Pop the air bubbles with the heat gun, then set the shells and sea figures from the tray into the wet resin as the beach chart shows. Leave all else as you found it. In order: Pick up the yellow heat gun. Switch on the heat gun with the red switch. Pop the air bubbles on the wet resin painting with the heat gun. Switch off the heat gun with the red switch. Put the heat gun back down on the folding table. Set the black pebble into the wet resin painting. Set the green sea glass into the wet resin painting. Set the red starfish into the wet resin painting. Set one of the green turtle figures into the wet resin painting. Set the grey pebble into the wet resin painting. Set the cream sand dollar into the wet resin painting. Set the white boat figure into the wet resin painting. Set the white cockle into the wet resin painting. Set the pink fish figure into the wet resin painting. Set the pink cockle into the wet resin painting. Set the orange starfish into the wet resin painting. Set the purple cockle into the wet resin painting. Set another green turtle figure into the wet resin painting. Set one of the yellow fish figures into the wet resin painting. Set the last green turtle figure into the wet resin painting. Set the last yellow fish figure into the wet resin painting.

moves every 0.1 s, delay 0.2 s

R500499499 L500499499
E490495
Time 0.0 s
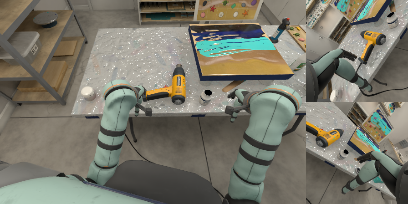C558 R570616315500600500523500597081t513490603i518589604m503589605e558622241 L487623326500600500477500403081t513510603i518411604m503410605e456624251 E513554

E465483
R499498499 E433466
E403451
E387443
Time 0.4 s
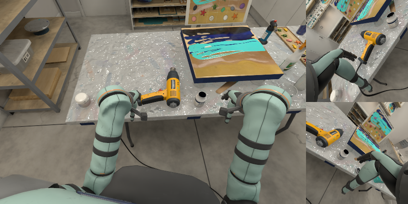C554 R558617322500600500511500599081t513490603i518589604m503589605e556623247 L475624322500600500489500401081t513510603i518411604m503410605e454625244 E506551

E389443
E408453
E441470
hold
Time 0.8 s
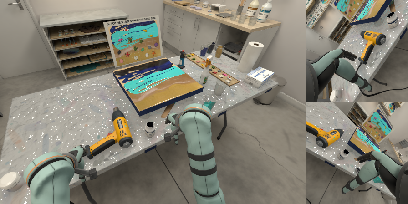C542 R515622335500600500469500595081t513490603i518589604m503589605e544628266 L439629301500600500531500405081t513510603i518411604m503410605e452629221 E482538

hold
hold
L500498499
hold
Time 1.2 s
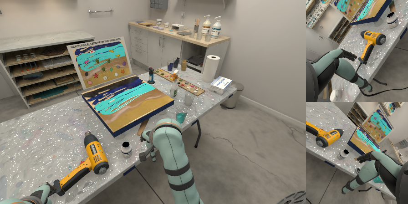C537 R499623336500600500455500589081t513490603i518589604m503589605e538629271 L429631291500600500545500411081t513510603i518411604m503410605e454631214 E473534

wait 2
E486506
E459516
E425528
E394539
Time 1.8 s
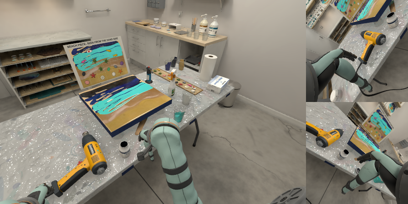C538 R492623336500600500450500586081t513490603i518589604m503589605e535629274 L425630286500600500550500414081t513510603i518411604m503410605e454631211 E470535

E372547
E364550
E370548
E389541
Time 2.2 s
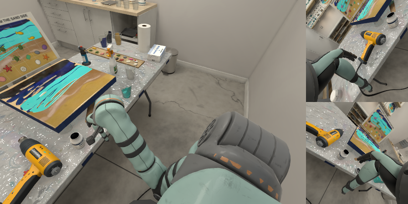C548 R440619320500600500414500551081t513490603i518589604m503589605e508625287 L405626244500600500586500449081t513510603i518411604m503410605e468627193 E440546

E421529
hold
hold
hold
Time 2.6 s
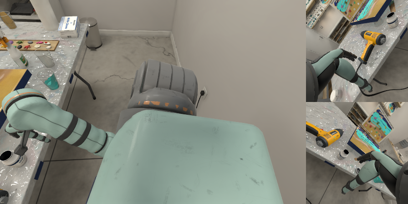C555 R409617292500600500401500513081t513490603i518589604m503589605e485623287 L407624208500600500599500486081t513510603i518411604m503410605e484625185 E417555

hold
hold
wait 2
R501497500498501501500 L502499495500502500500e500501492
R501495501496501502500e500500506 L503498489500505500500e499502484
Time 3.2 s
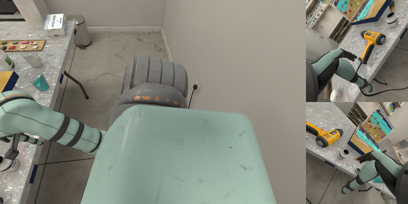C555 R408617290500600500401500511081t513490603i518589604m503589605e483623287 L407624206500600500599500489081t513510603i518411604m503410605e485624185 E416555

R501493501494502503500e500501512 L504498481500508500500e498503475
R501491501491503503500e500501513 L506498474500510500500e498503464
R501488501489504504500e501500513 L507497469500513500500e499500452
R502487502488505505500e503500514 L508496466500515500500e500496443
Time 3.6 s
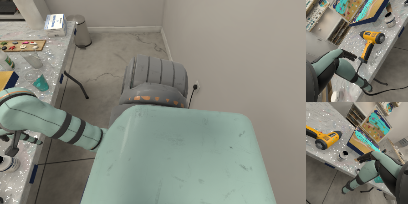C555 R408615290497600495401498513081t513490603i518589604m503589605e484623289 L408624201500600500598500481081t513510603i518411604m503410605e485625178 E416555

R502487502487505505500e504501516 L508497463501515500500
R501487503487505505500e505501517 L507498462501515500500
R501488503487505506500e507500517 L507497462500515500500
R501488502486505506500e508500517 L508497462500516499500
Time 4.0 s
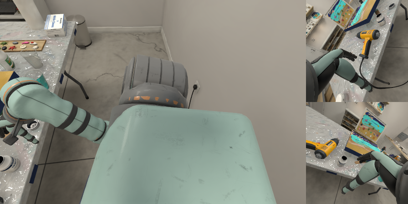C555 R408610290488596475403494522081t513490603i518589604m503589605e485623298 L411623185500600500591500458081t513510603i518411604m503410605e486623152 E416555

R501488502486504505500e508500517 L508497463500516499500
R501487502487504505500e509499516 L507496464500515500500
R501488502487505505500e511499515 L507496465500515500500
R502489503487505505500e513500514 L508497465500515500500
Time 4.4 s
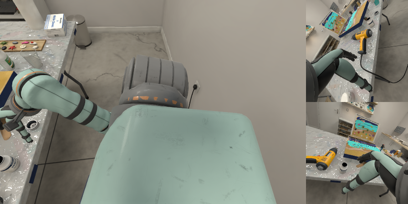C555 R407604291478588457405491530081t513490603i518589604m503589605e489623305 L414622168500600500578500437081t513510603i518411604m503410605e490617137 E416555

R502488503487505506500e513500511 L509497465500515500500
R502488502487505506500 L509496464499515500500
R502489502487505505500e511501501 L508496464499515500500
R501489502486505505500e512500505 L508497464500516500500
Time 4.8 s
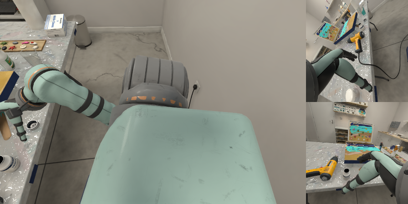C555 R407599291467576443409490540081t513490603i518589604m503589605e494623309 L417621152500600501561501421081t513510603i518411604m503410605e493611126 E416555

R501488502486504506500 L507496464500516500500
R501488502487504506500e511501499 L507495464499515499500
R501489502487505505500e512501502 L508496464499515499500
R501490502487505505500 L508496465500515500500
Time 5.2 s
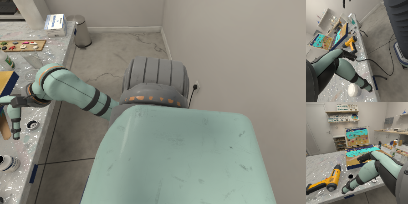C555 R407594292458559431412492548081t513490603i518589604m503589605e499623310 L420620135500600501540501408081t513510603i518411604m503410605e493602117 E416555

R502489502487505505500e511502495 L508496465500515500500e496481485
R502488501487505505500e512500500 L507497466499515500500
R502490502488504505500e512500503 L506497470499513500500
R501492502490503505500e510500504 L506497474499511500500
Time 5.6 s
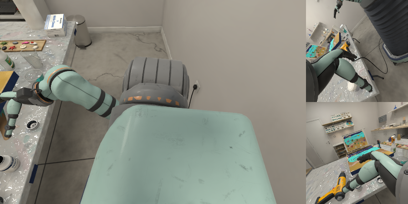C555 R407589292448541425417496555081t513490603i518589604m503589605e503624309 L423619119500600501517501401081t513510603i518411604m503410605e491594110 E416555

R501494502493503503500 L505498481499509500500e498481489
R501495501495502502500 L504498488499506500500
L503497494
hold
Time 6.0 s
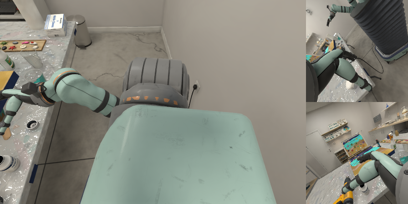C555 R407586292443529423420499559081t513490603i518589604m503589605e506624310 L425619109500600501502501400081t513510603i518411604m503410605e490588106 E416555

hold
hold
R501498502499500500500
hold
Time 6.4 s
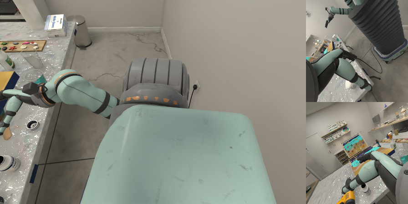C555 R407586292442527423420499560081t513490603i518589604m503589605e506624308 L426619108500600501500501400081t513510603i518411604m503410605e490586105 E416555

R501499501 L501497502
hold
hold
hold
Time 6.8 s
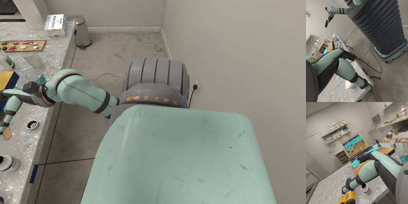C555 R407585292442526423420500560081t513490603i518589604m503589605e506624308 L426618108500600501500501400081t513510603i518411604m503410605e490586105 E416555

E505501
E522502
E549504
E581507
E610509
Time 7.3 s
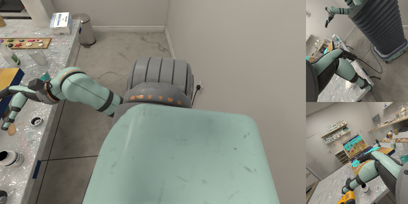C556 R412585300436526428425500567081t513490603i518589604m503589605e513624308 L415618115500600501492501400081t513510603i518411604m503410605e480586107 E421555

E633511
E648512
E654513
E652513
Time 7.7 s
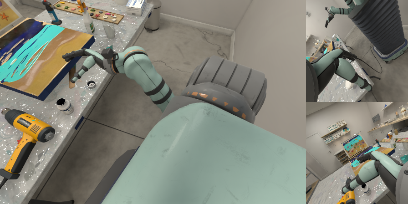C560 R452584332411526464462500593081t513490603i518589604m503589605e545622295 L373617164500600501449501414081t513510603i518411604m503410605e427585129 E447558

E640512
E620510
E592508
E560505
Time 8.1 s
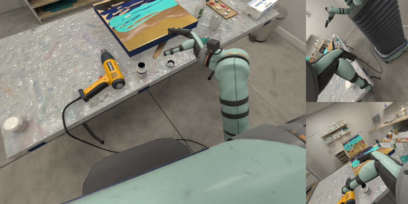C564 R530583340409526531532500595081t513490603i518589604m503589605e576621251 L360616266500600501405501469081t513510603i518411604m503410605e378583203 E488561

hold
hold
hold
hold
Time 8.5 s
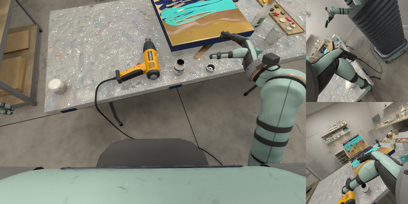C566 R551582332417526549551500586081t513490603i518589604m503589605e578621235 L369615293501600500401501489081t513510603i518411604m503410605e374583229 E500562

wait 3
B501498500
B504494500
B508489500
B512483500
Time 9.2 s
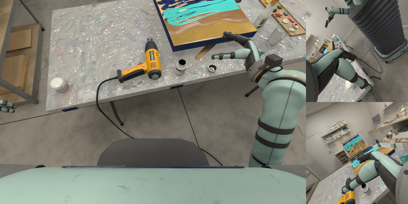C566 R551582332417526550551500586081t513490603i518589604m503589605e578621235 L370615295501600500401501490081t513510603i518411604m503410605e375583230 E500562

L504498502499500501500 B516477500
B520472500
R502500502500500500500 L502498501 B523468500
B526463500
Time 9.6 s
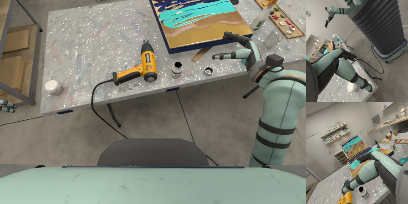C565 R552582332417526550551500586081t513490603i518589604m503589605e579621235 L371615295500600500401500490081t513510603i518411604m503410605e375583230 E500562

B529458499
B532454499
B535451500
B537449500
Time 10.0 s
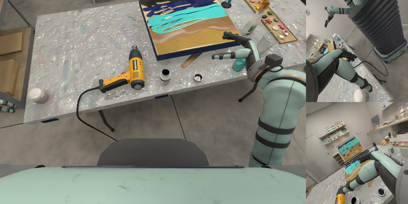C565 R552582332417527550551499586081t513490603i518589604m503589605e579621235 L371615295500600500401500490081t513510603i518411604m503410605e375583230 E500562

B538446500
B539445500
B540443499
B541442499
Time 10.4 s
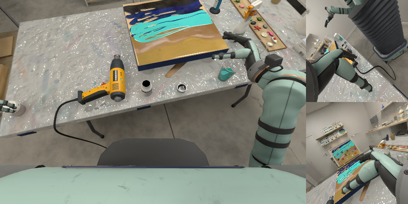C566 R551582332417527550551500586081t513490603i518589604m503589605e581621237 L370615294500600500401500490081t513510603i518411604m503410605e377583232 E500562

B541442500
B541443500
B540444500
B538445500
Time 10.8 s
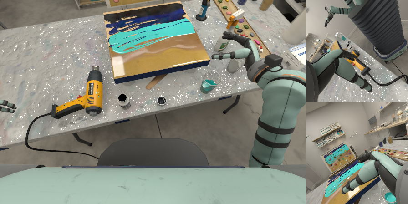C566 R551582332417527550551500586081t513490603i518589604m503589605e578621235 L370615294500600500401500490081t513510603i518411604m503410605e374583230 E500562

B536448499
B535451499
B533454500
B530457500
